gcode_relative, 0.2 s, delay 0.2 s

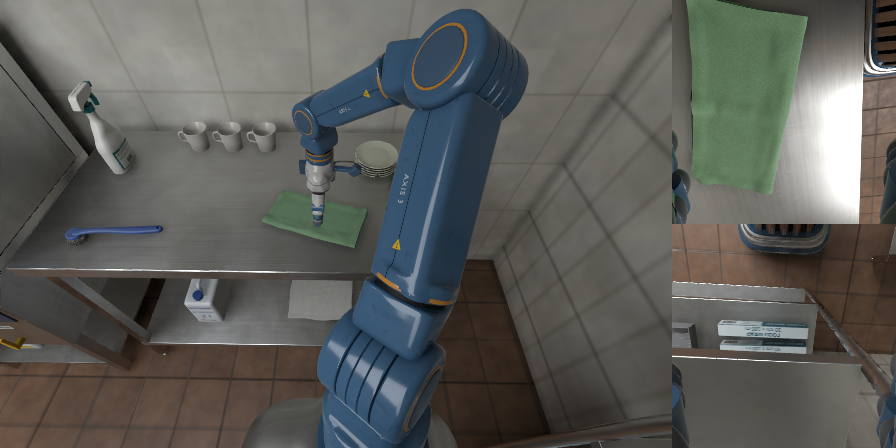R 379 11 1100, 0 0 -100, 0 100 0, 115, tips 0 -72 116, 15 70 117, -15 70 117. L -63 602 1075, 0 0 -100, -8 -100 0, 115, tips 0 72 116, 15 -71 117, -15 -71 117. Camera -21 75 1635, -1 62 -79, 100 1 0

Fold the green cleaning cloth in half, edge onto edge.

T2 G91 G1 X25.7 Y-22.3 Z5.0 A-0.3 B0.2 C-5.9 S114.6
